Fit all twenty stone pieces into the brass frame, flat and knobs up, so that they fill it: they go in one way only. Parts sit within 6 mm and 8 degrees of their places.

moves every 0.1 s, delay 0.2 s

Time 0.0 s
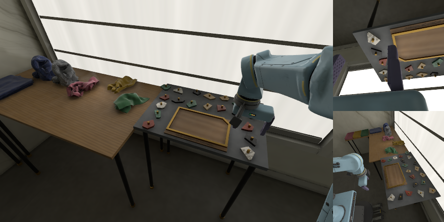C540 R560594344500600500407500538072e553521266 E522540

hold
B502500504
B506500513
B512500526
B518500539
B523499551
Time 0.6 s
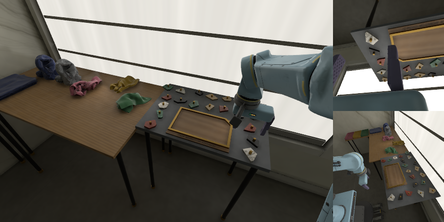C539 R560594344500600500407500538072e554521265 E522540

B527498560
B529497566
B531495571
B532493574
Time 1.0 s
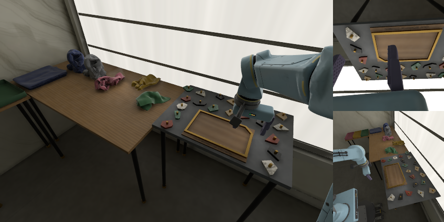C539 R560594344500600500407500538072e554521264 E522540

B531491576
B528490572
B525490568
B522490560
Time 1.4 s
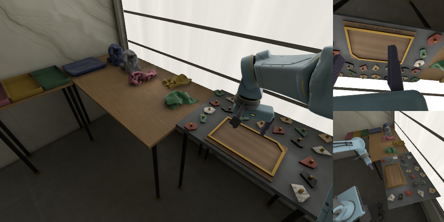C540 R560595344500600500407500538072e553521265 E522540

B517491550
B508495539
B501499528
B499501515
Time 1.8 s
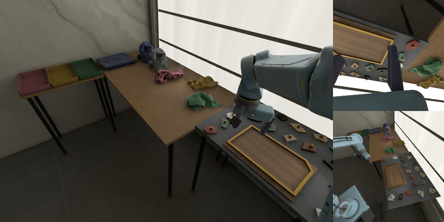C540 R560595344500600500407500538072e553521265 E522540

hold
hold
hold
hold
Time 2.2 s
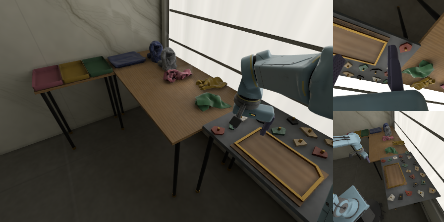C540 R560595344500600500407500538072e553521266 E522540

hold
R500502500
R500509500e500509500
R500518500e500518500
R500523500e500522500
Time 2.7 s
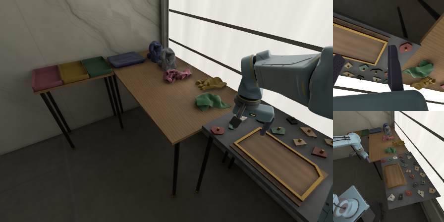C540 R560595344500600500407500538072e553521266 E522540

R500524500e500521501
R500523500e500520501
R500518500e500520499
R500508500e500514498
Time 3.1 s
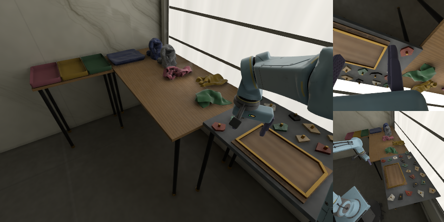C540 R560596344500600500407500538072e553521266 E522540

hold
hold
hold
R500501500
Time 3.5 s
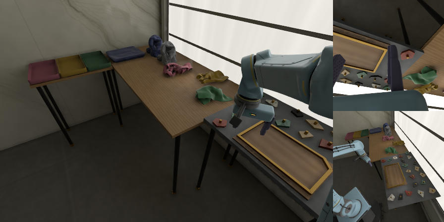C540 R560594344500600500407500538072e553521266 E522540

hold
E487500
E460500
E425500
E395500
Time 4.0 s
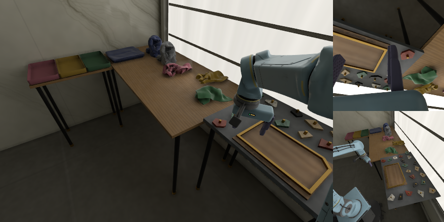C540 R558595345500600500407500537072e553521266 E522540

E375501
E371501
E383501
E411500
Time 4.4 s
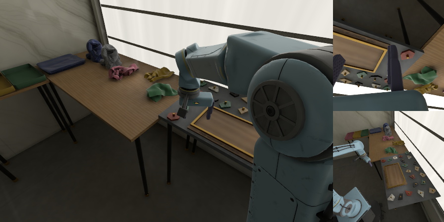C540 R510595357500600500400500499072e534521283 E500540

E447500
hold
hold
hold
